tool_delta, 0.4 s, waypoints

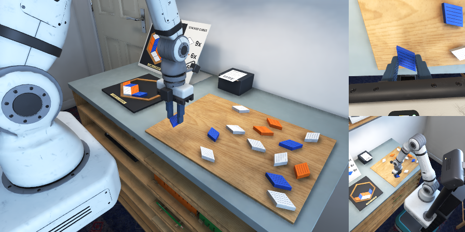R -5 391 597, 0 100 -1, 73 -1 -68, 33. Base. Camera 466, -1 54 84, 100 2 0

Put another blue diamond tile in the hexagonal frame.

R541395495500500556498
